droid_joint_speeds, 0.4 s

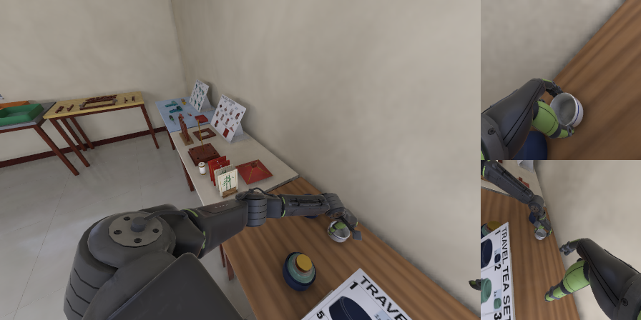R joints 81 74 -68 128 -98 67 -157, 414 -227 332, 3 1 -100, 84 55 3, 92, tips 15 -7 125, 24 100 126, 7 100 126, -10 40 66, -22 39 59. L joints 55 6 -66 49 44 -43 12, 631 4 42, 2 0 -100, -86 50 -2, 70, tips 15 -4 124, 24 -89 125, 6 -89 125, -10 -40 62, -21 -39 56. Torso joints 472. Base. Camera 86 58 694, 56 55 -61, 70 -72 0

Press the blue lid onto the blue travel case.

[0.01, -0.05, 0.01, -0.10, 0.09, 0.04, 0.10, 0.04, 0.000, 0.000, 0.000, 0.000, 0.000, 0.000, 0.000, 0.000, 0.000, 0.000, 0.000, 0.000, 0.000, 0.000, 0.000, 0.09, 0.10, -0.03, 0.25, 0.01, -0.19, 0.13, 0.43, 0.000, 0.000, 0.000, 0.000, 0.000, 0.000, 0.000, 0.000, 0.000, 0.000, -0.002, -0.008, -0.002, -0.001, -0.007, 0.001, 0.000, 0.000, 0.000]
